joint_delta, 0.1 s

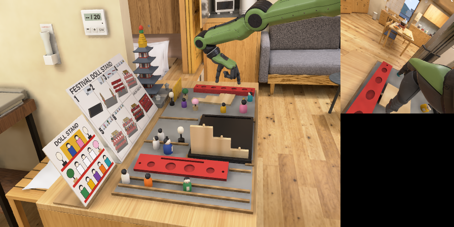R joints 64 33 3 -106 164, 440 -508 91, -2 -7 -100, -95 30 0, 60, tips 14 -4 125, 15 98 126, 6 44 74, -10 40 66. Torso joints 837. Base. Camera 531 815 592, 13 -89 -45, -99 -11 -7

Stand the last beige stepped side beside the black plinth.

R498502510488498499t500500500i500500500m500500500r500500500 T472 B500500500
